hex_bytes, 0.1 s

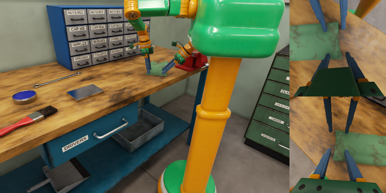R 131 383 1037, -66 74 9, 12 0 99, 41. L 42 382 1046, 20 98 1, -13 4 -99, 48. Camera 1293, 2 48 88, 100 -4 0

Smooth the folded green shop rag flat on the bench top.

7EA80C8138008008007CF7FF7EC817815812803666
